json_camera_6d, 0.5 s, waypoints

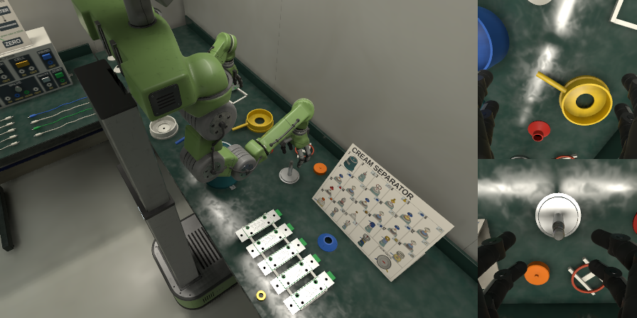R 235 -15 1300, 2 64 77, -56 -63 54, 77, tips 18 -50 147, 18 43 147, -18 43 147, -18 -43 147. L -47 -327 1490, 3 64 77, 59 -63 51, 126, tips 18 74 147, 18 -74 147, -18 -74 147, -18 74 147. Base. Camera 1919, -2 -64 -77
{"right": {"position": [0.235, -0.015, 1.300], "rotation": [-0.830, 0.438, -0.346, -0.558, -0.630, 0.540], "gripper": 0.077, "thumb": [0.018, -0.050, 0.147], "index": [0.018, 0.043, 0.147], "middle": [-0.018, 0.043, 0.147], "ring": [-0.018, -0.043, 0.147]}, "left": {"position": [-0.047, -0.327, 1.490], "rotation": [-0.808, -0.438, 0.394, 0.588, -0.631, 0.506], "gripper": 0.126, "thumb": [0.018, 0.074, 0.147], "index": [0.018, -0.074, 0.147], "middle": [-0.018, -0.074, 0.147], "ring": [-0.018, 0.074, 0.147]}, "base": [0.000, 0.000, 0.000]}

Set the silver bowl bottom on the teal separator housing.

{"right": {"position": [0.235, -0.015, 1.300], "rotation": [-0.830, 0.439, -0.344, -0.558, -0.630, 0.540], "gripper": 0.049, "thumb": [0.018, -0.036, 0.147], "index": [0.018, 0.030, 0.147], "middle": [-0.018, 0.030, 0.147], "ring": [-0.018, -0.030, 0.147]}, "left": {"position": [-0.047, -0.327, 1.490], "rotation": [-0.808, -0.438, 0.394, 0.588, -0.631, 0.506], "gripper": 0.126, "thumb": [0.018, 0.074, 0.147], "index": [0.018, -0.074, 0.147], "middle": [-0.018, -0.074, 0.147], "ring": [-0.018, 0.074, 0.147]}, "base": [0.000, 0.000, 0.000]}
